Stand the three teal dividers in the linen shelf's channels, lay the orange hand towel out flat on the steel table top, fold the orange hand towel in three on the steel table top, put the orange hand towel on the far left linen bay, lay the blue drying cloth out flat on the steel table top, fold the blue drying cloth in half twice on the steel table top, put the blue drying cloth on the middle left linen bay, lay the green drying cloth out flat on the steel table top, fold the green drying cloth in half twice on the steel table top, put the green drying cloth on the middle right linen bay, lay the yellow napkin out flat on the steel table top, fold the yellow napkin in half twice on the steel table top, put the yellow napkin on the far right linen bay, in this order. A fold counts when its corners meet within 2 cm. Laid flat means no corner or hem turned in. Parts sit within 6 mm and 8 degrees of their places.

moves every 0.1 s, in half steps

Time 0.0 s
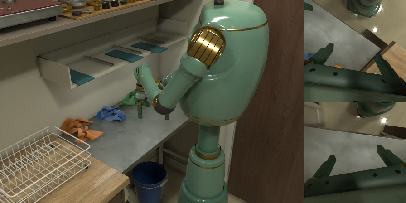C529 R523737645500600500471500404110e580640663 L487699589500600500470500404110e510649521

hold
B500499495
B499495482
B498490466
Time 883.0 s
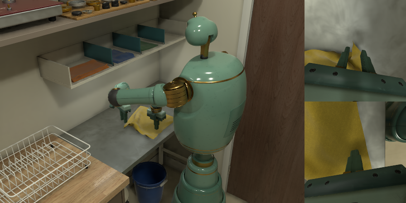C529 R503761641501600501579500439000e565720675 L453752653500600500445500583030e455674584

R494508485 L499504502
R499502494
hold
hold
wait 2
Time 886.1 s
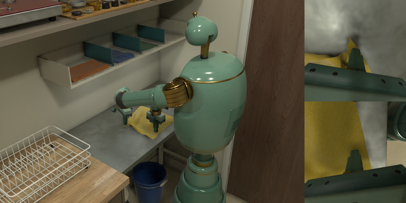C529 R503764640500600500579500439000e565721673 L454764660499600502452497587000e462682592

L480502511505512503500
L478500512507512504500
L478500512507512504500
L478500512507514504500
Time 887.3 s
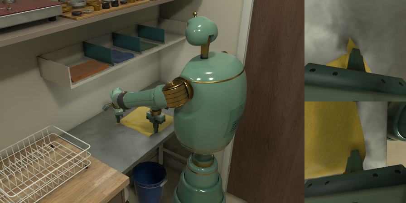C529 R503764640500600501579500439000e565721673 L442763668496599516476483596000e464684593

L499502502
hold
hold
hold
hold
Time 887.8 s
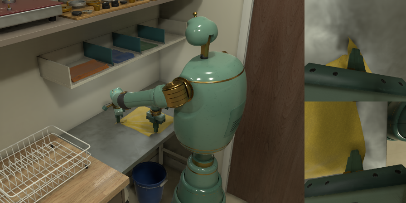C529 R503764639500600501579500439000e565721673 L442763668496599516476483596000e464684594

L500494500
L500484500e489486497
L498474500500496500500e486478493
L499468496500492500500e485478491
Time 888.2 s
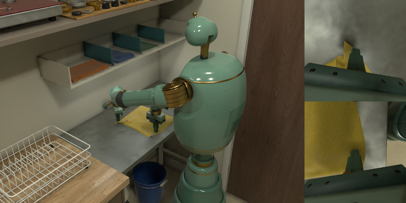C529 R503764640500600500579500439000e565721673 L442759668495599516474483595000e462682593

L496466491498488499500e485480489
L494468485496484499500e485480489
L492474485496486499500
L493482489498490499500
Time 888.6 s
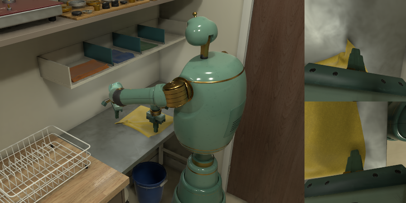C529 R503764640500600500579500439000e565721673 L440753665494599514465485592000e459677590

L497490495498494499500
hold
hold
hold
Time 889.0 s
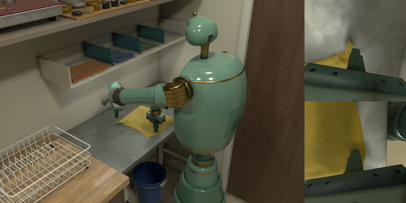C529 R503764640500600500579500439000e565721673 L440753665495599513463486592000e459677590

R500494498 L500506494500496500500
R499486496 L499514490500492500500
R496480493 L497518488502488500500
R491482490 L499518490502486500500
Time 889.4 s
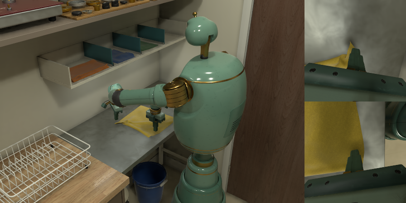C529 R502761639500600501579500439000e564720673 L440755663494599513458486590000e458678589

R484488486 L499516490500488500500
R476492479 L500514492500492500500
R472496472 L500510494500492500500
R469498469 L501510496500492500500
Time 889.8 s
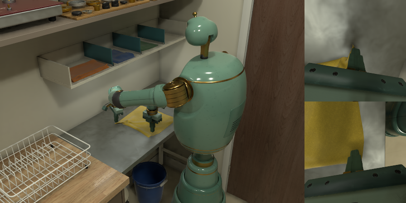C529 R497760634501600501579500439000e559718670 L440759661493599513450486586000e458679588

R469498469e475494467 L499510496500494500500
R473500474 L499510496500494500500
R480510480 L499512496
R488518486 L500516498
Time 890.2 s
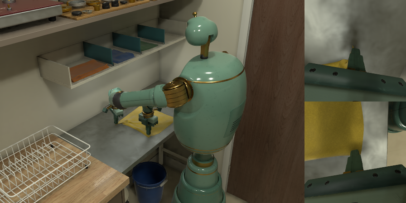C529 R492761629501600501579500439000e554717663 L439761661493599512447486584000e459681588

R494520493 L502514500
R498516499 L502510500
R500508500
R502502500 L502502500
hold
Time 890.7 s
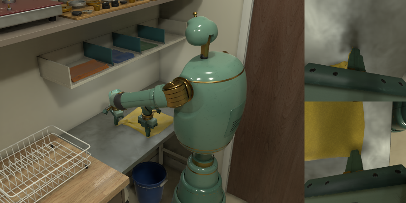C529 R491764628500600501579500439000e553717662 L439764661493599512447486584000e460682589

L500500500
hold
R502502500
L498500500
R503502497 L496500501500500502500
R506502492 L492500502
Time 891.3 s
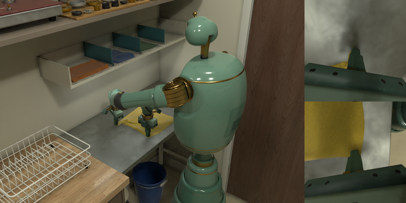C529 R491764628500600501579500439000e553717662 L439764661493599512448486584000e460682589

R508502490 L490500502
R507502488 L488500503502500501500
R509502487 L486500503
R509502487 L486500503502500501500
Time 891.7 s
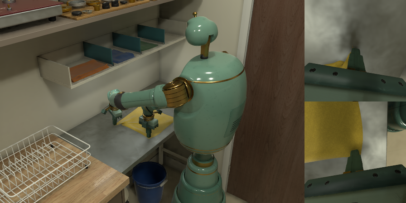C529 R492764625500600501579500439000e554718661 L436764661492599513448484584000e461682590

R510502489 L489500505502500501500
R510502489 L491500504503500503500
R510502491 L491500504503498503500
R506502492 L493500504502500501500
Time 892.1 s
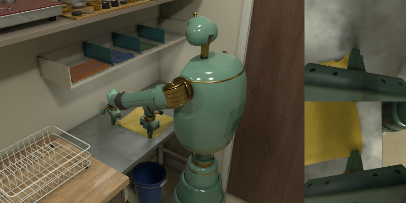C529 R494764623500600501579500439000e555718661 L434763662490598515448482583000e461683590

R505502495 L495500503502500501500
hold
hold
hold
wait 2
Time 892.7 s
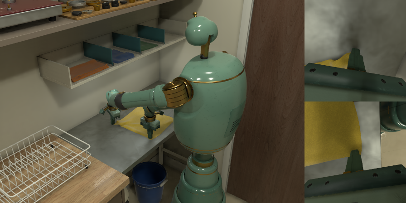C529 R494764623500600501579500439000e555719660 L433763663490598516448481583000e461683590

L502494500
L502488500500500500514
L500480498500496500507
L499472496500492498504
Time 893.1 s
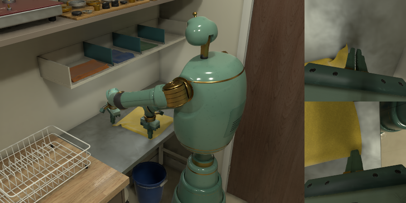C529 R494764623500600501579500439000e555719660 L434760663489598516446481582004e460681589

L501470489497488497500
L503472481495482497513
L504476474495480497500
L505480472497482497505e480478478
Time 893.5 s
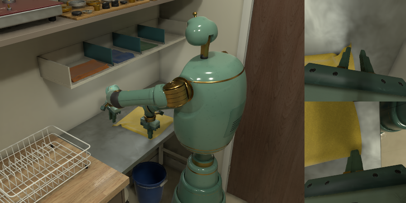C529 R494764623500600501579500439000e555719660 L434755658490599512436484575030e456678586

L504486474497486497500
L501490481498490499500
L501494489
hold
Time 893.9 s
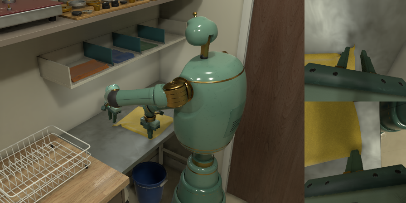C529 R494764623500600501579500439000e555719660 L434753655490599510431485571030e454675582

hold
hold
R502486501 L502500501500500498505
R501470504498500500514 L503500503500498498504
R501464510500502500507 L503498505498496499500
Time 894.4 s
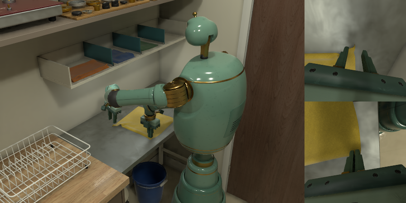C529 R494761623500600500579500439014e555718661 L435753655491599510430486571034e454675583

R503466518500502500496 L505498505498496499500
R507472537500500500500 L505498505497498497500
R512476557500500500508 L505498503497498497503
R517480576 L505498503498496499500
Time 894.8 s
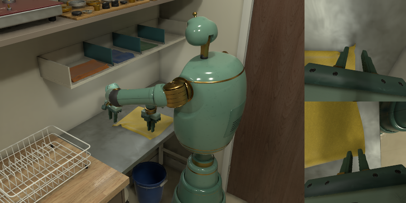C529 R495754631500600500579500438016e556717667 L436753656493599507429489569037e455675585

R523482589500500498507e523480581 L507498504
R525486597e531480581 L507500502498498499500
R521490600500500500506 L505500503497498497503
R517494597 L505500503499496496500
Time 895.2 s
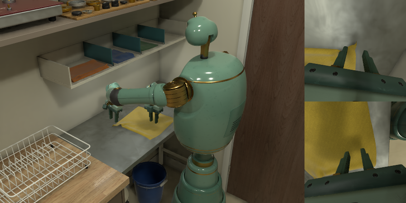C529 R500751651500600500579500438029e563714683 L437753657494600506427492568040e456675587

R511494592502500500504 L505498503500496498500
R504496581501500498500e520490530 L505500503498496499500
R497498577501500498504e511492520 L507500502498496499500
R489500577e504490515 L507498502498496499500
